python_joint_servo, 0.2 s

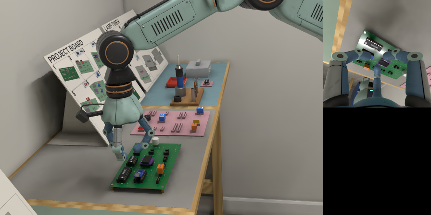R joints -19 44 59 -3 67 116, 590 203 916, 0 0 -100, -11 -99 0, 30, tips 0 -23 133, 20 11 133, -20 12 133. Torso joints 230. Camera 397 1049 1354, 11 -93 -36, -99 -9 -8
arm.servo_j([-0.326, 0.772, 1.034, -0.057, 1.176, 2.029])
arm.gripper.move(0.030)
arm.move_thumb(0.000, -0.023, 0.133)
arm.move_index(0.020, 0.011, 0.133)
arm.move_middle(-0.020, 0.012, 0.133)
torso.move(0.230)

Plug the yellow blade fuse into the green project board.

arm.gripper.move(0.063)
arm.move_thumb(0.000, -0.045, 0.146)
arm.move_index(0.042, 0.024, 0.147)
arm.move_middle(-0.042, 0.024, 0.147)
